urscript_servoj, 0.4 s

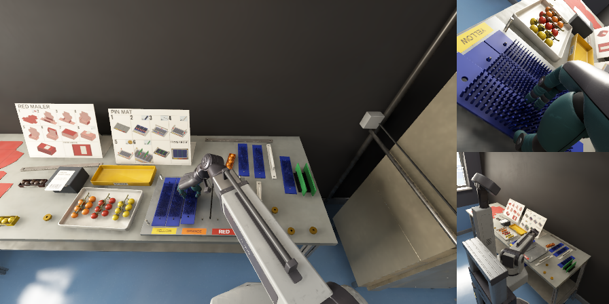R joints -27 81 55 36 -67 -73, 501 356 69, 0 0 -100, -1 100 0, 38, tips 15 18 122, 24 71 123, 6 72 123, -8 28 64, -17 31 56. Torso joints 701. Base. Head 1 46. Camera 34 174 832, 70 2 -72, 3 -100 0
servoj([-0.4794, 1.4193, 0.055, 0.6227, -1.1779, -1.2780])
rq_move(151)
set_thumb([0.015, 0.018, 0.122])
set_index([0.024, 0.071, 0.123])
set_middle([0.006, 0.072, 0.123])
set_ring([-0.008, 0.028, 0.064])
set_little([-0.017, 0.031, 0.056])
set_torso([0.701])
set_base([0.000, 0.000, 0.0000])
set_head([0.0252, 0.8002])

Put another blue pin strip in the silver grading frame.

servoj([-0.4791, 1.3880, 0.058, 0.6354, -1.1512, -1.2999])
rq_move(191)
set_thumb([0.016, 0.036, 0.117])
set_index([0.023, 0.061, 0.121])
set_middle([0.006, 0.063, 0.120])
set_ring([-0.008, 0.028, 0.063])
set_head([0.0268, 0.8001])
